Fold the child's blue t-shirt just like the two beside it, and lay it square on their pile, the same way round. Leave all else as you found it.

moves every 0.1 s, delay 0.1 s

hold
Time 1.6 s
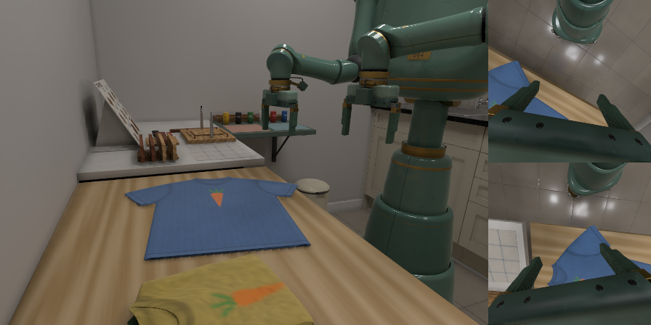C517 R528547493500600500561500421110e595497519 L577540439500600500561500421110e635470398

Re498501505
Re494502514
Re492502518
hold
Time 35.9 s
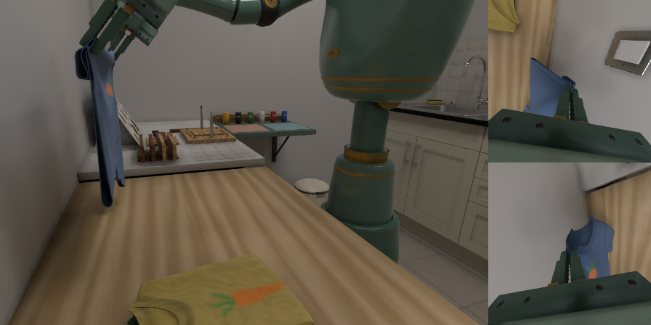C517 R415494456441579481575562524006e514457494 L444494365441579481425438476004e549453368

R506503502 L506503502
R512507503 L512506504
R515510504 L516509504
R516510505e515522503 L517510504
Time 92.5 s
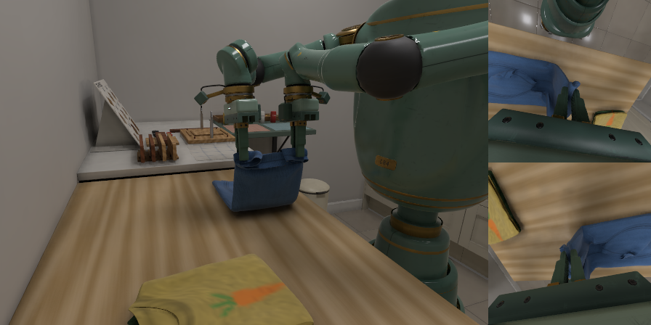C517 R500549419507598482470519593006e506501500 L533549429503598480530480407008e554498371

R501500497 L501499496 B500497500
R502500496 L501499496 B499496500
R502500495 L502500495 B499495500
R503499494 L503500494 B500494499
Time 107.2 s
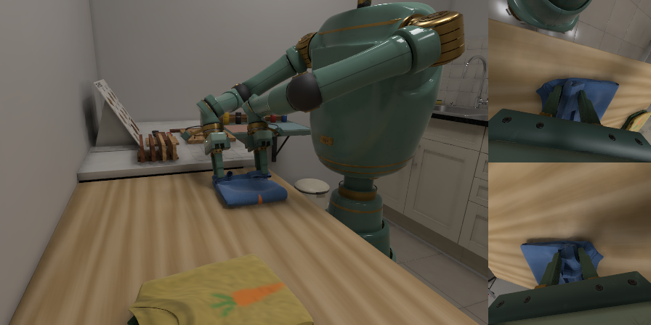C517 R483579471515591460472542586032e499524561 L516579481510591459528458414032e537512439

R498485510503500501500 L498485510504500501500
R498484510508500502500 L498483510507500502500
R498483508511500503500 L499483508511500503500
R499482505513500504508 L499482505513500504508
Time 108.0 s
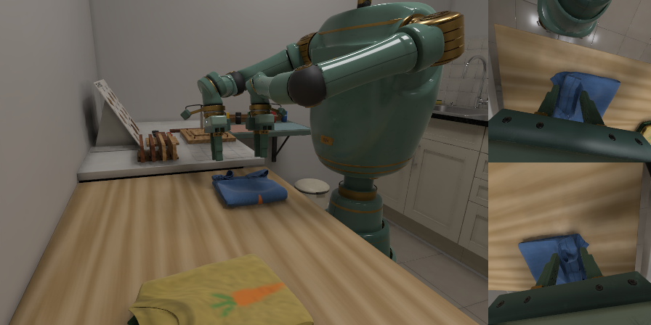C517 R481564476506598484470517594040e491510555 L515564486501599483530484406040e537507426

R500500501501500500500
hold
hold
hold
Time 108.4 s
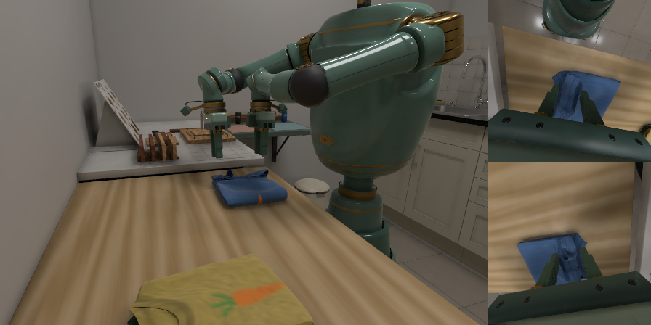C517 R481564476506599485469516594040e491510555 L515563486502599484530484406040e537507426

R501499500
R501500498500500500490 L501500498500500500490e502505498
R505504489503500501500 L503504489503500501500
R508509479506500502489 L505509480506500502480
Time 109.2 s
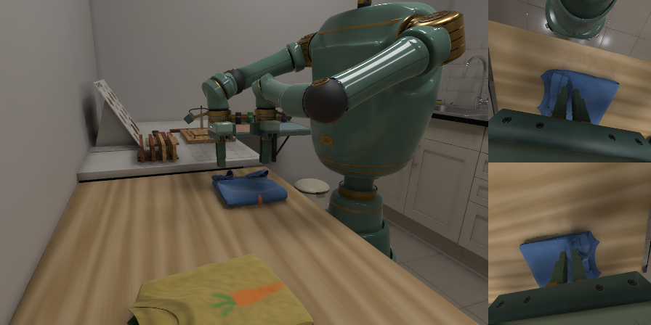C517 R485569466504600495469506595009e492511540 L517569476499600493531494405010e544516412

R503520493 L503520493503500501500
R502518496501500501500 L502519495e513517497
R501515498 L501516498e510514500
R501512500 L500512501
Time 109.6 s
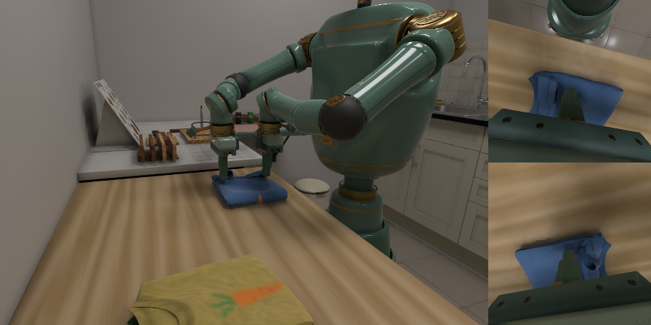C517 R486578462502600500469501595000e494514533 L518578472497600498531499405000e551524407

R500508501 L500508502
R499505502 L501505503501500500500
R498502505 L500502505
R498501509 L498501508
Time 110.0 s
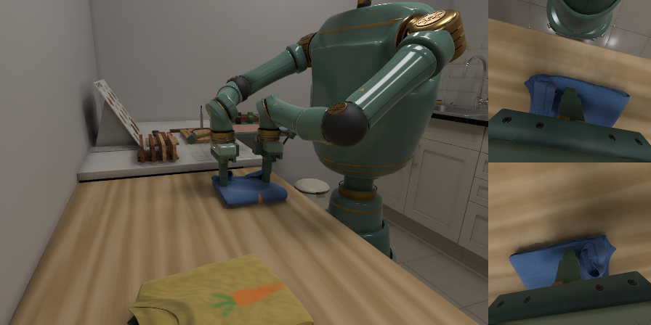C517 R486582462502600500469501595000e495517533 L518582472497600499531500405000e553527409

R497500511 L497500511
R497500511 L497500511
R497500511 L498499511
R497500511 L497500511
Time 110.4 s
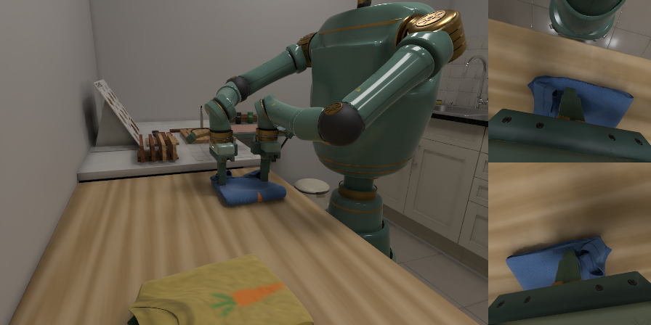C517 R485582466502600500469501595000e495517537 L517582476497600499531500405000e551527412

R497500511 L497500511
R497500511 L497499511
R497499511 L497499512
R498498511 L497499511
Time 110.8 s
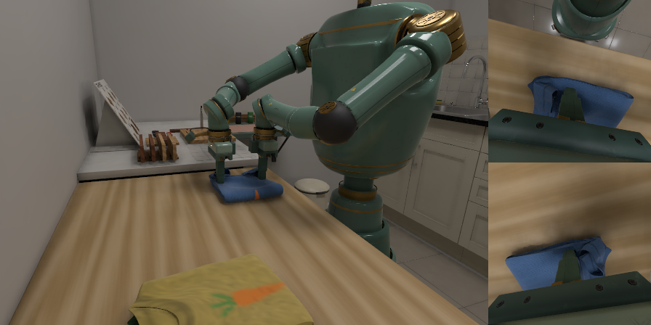C517 R483582471502600500469501595000e494517542 L515582481497600499531500405000e549527418

R499499507 L499499507
hold
hold
hold
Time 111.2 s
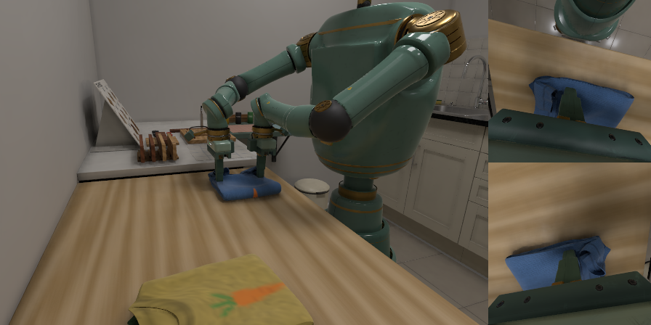C517 R483582473502600500469501595000e494516544 L515582484497600499531500405000e548526419

hold
R500500500501500500500
R501501499506500502500 L500501500505500502500
R502502498511500504500 L501503500511500504500
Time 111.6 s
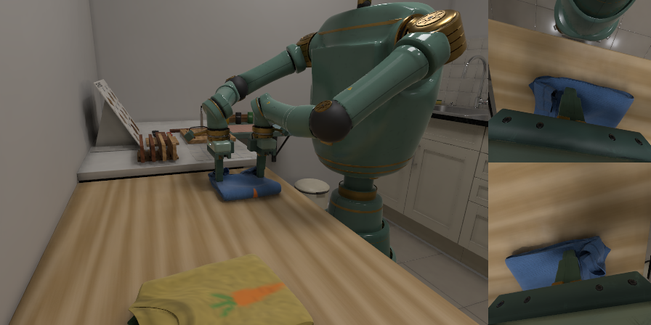C517 R482582473502600502469499595000e494516544 L515582484497600500531501405000e548526419

R501503498513500504500 L501504498513500504500
R500503499513500504514 L501504499513500504514
R500503500510500503509 L500503500510500503509
R500502500506500502510 L501503500506500502500
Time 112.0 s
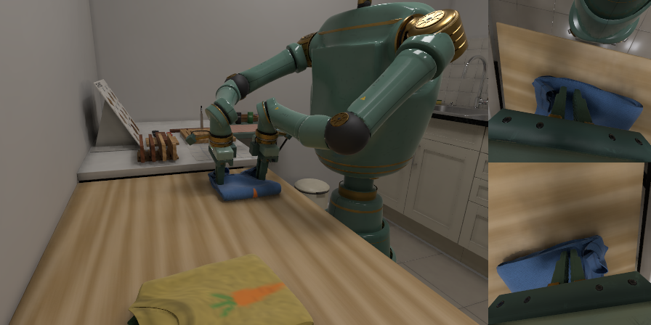C517 R483584473495598521469479593008e495514532 L515583483490598519530521407008e557532411

R500501500503500501500 L501502500503500501508
R500501501 L500501501
hold
R500501500500500500509 L500502500500500500508
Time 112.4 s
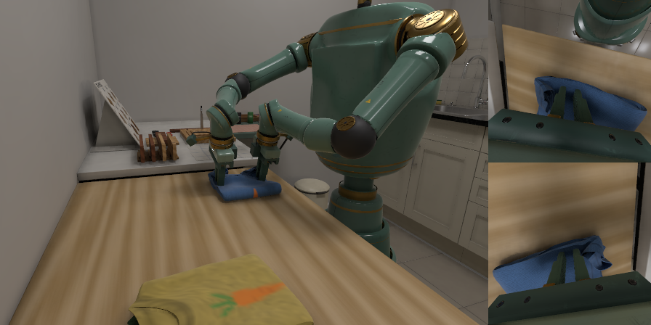C517 R483583473494597523470476592015e495514530 L515583484489597522530524408016e558533410

hold
R500501500500500500508 L501502499500500500509
hold
R501502500500500500509 L501502499499500499509
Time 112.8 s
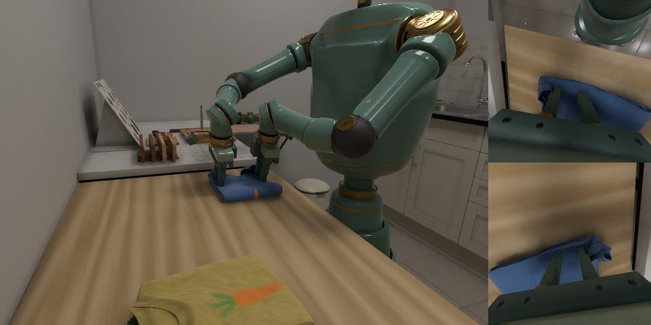C517 R482583473494597524469476592031e495514530 L515583484489597522530525408031e558533410

R501501500
R501502501499500500508 L501502498500500500508
R501501501 L501502498499500500500
R501502500499501499509 L500503499498500499509
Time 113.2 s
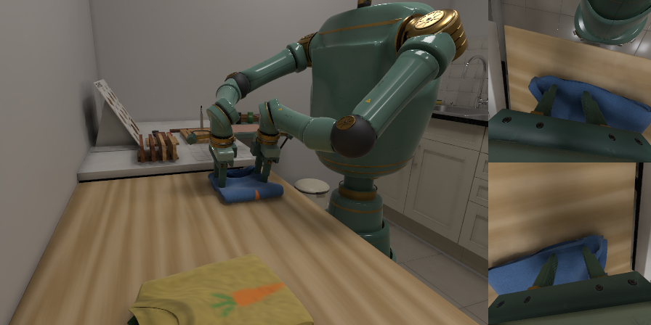C517 R483583473493597523469476592047e495513530 L515582484489597522530524408047e558533409

R500502500497500498500 L500502499497500498500
R500502500496500498508 L500503499496500498509
R500502500496500499500 L500502499496500499500
R501502500497500499507 L500502499496500499506
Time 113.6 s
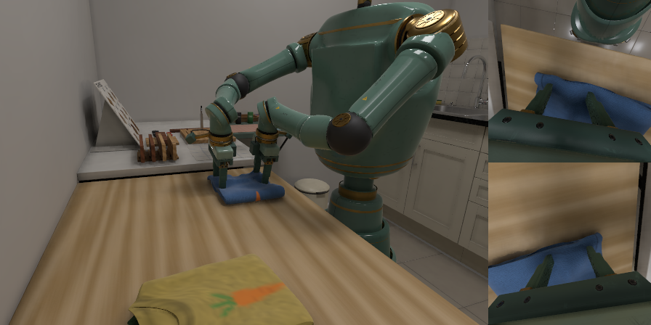C517 R482582473496598519469481593063e494514532 L515582484491598517530519407064e556532411

R501501499498500499500
R500502499498500500500 L501502500498500499500
hold
hold
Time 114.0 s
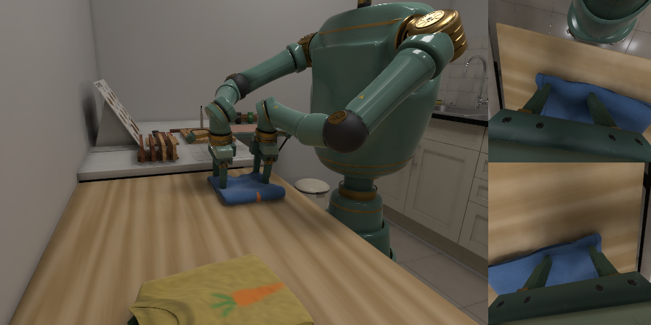C517 R483583473496599515469484594070e494514535 L515583484492599514530516406070e554531413

hold
R501496500 L500497499
R501491501499500499500 L500492499499500500500
R501487500498500499500 L500488499
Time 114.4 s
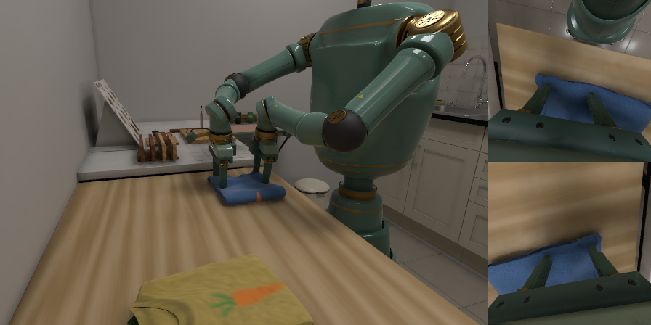C517 R483581473497599515469485594070e494514535 L515581483492599513530515406070e553530412

R500484498498501499500 L500485499498500499500
R501482496498500499500 L501482496497500499500
R502481493497500499490 L503481492496500499490
R505481482496500499500 L506481481496500499500
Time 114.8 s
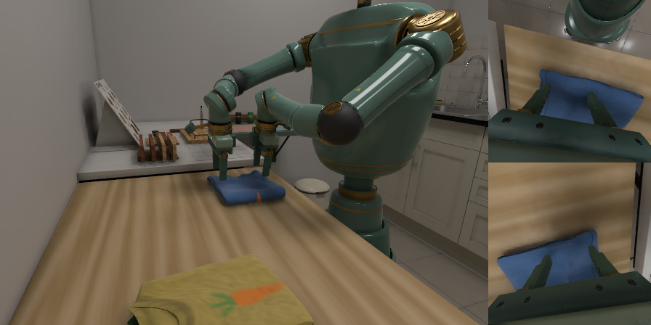C517 R483575471498599512469488594070e492511536 L515575482493599510530512405070e551526412

R509482471495500499483 L509482470495500498490e500486478
R511488465495500499500 L511487464495500498500
R512495466496500499493 L511494464496500498493
R511499468496500499500 L510499466496500498500
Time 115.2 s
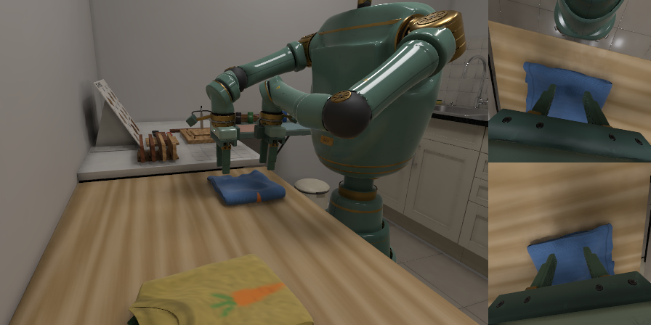C517 R487569458500600505469496595045e493509527 L520569468495600504531505405045e552520400

R511500469497500499500 L509502468496500499500
R509501472497500499500 L509503472497500499500
R507502477 L508504477498500499500e513501485
R504502487 L504502487
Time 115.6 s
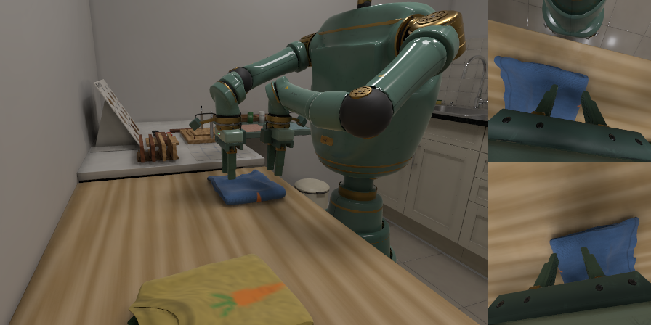C517 R491569447502600501469499595045e497509519 L523569457496600500531501405045e556518393

R501500496499500500500
R500500500
hold
R501500499500500500492 L501501500500500500492
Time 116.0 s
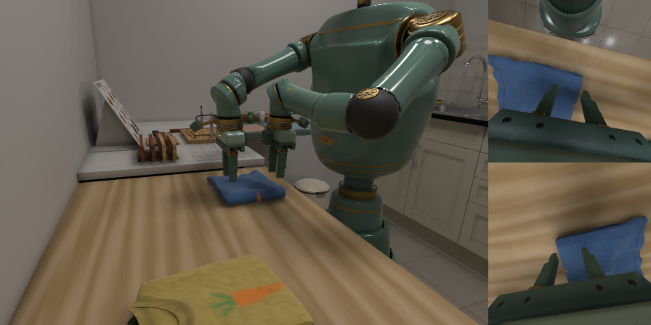C517 R492570445502600500469500595045e498509516 L524570455497600499531500405045e558518391

R502503497 L502504497
R503508494 L503508494
R504512492 L503512492
R504514491 L503515492
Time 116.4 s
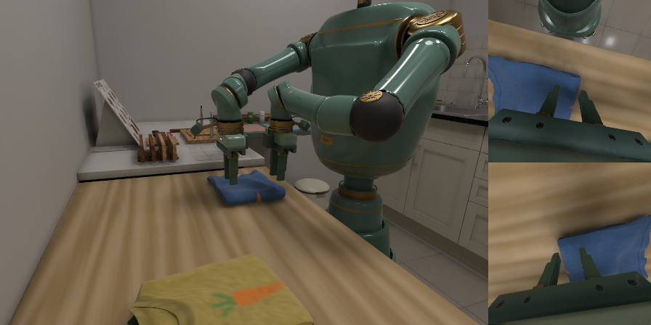C517 R492572443502600501469500595037e499510515 L524572453497600499531500405037e560520390

R502516494 L502516494
R501516497 L501516497
R500516500 L500515499
R501514501 L501514500
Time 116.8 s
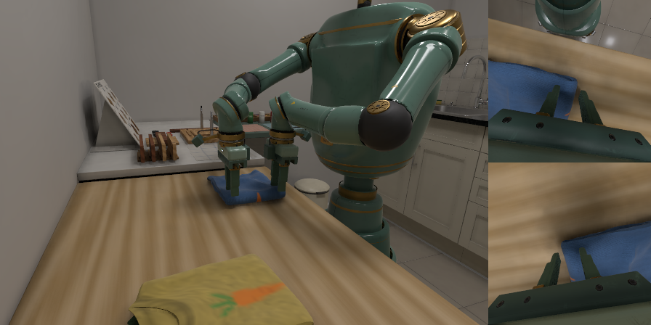C517 R493579441502600501469500595037e503513511 L525579451497600499531500405037e564523390

R501512500 L501512501
R501509500 L501509501
R500505500 L500505501
L500502500
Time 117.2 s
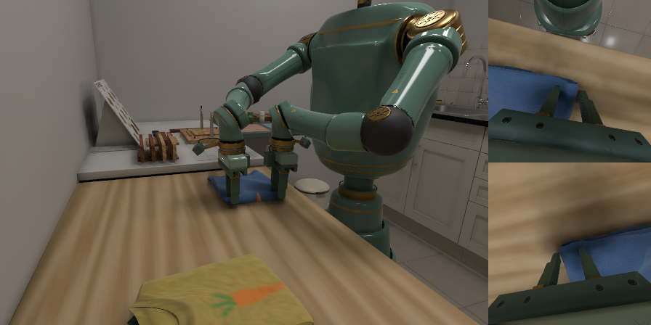C517 R493584441502600501469500595037e505516511 L525584451497600499531500405037e566526391

hold
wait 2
R500500500500500500495 L501501500499500500495
R500501500500500500490 L501501500499500500490
hold
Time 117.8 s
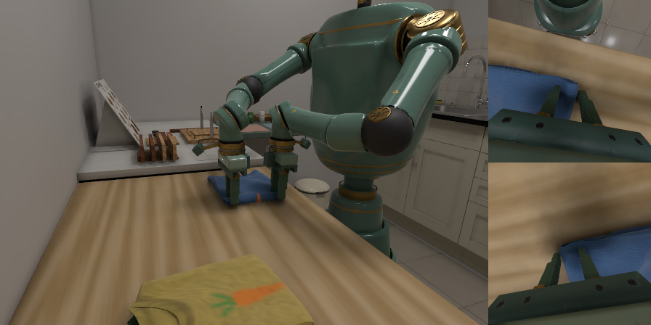C517 R493584441502600501469500595032e505516511 L525584451497600499531500405032e566526391

hold
R501500500499500500494 L500501499500500500493
hold
R500500500500500500500
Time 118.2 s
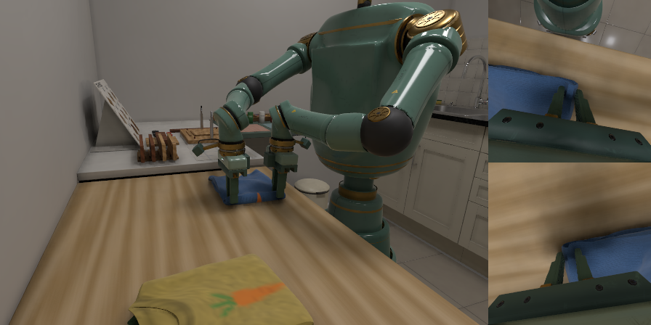C517 R493584441502600500469501595021e505516511 L525584451496600499531500405021e566526391

hold
R500500500500500500495 L501501500499500500495
hold
hold
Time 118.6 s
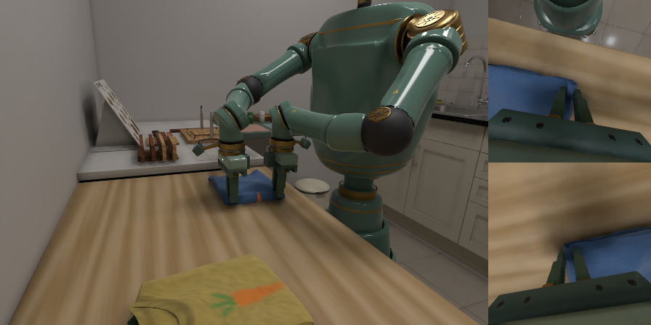C517 R493584441502600500469500595017e505516511 L525584451496600499531500405016e566526391

hold
R500500500500500500494 L500501499500500499494
hold
L500501500
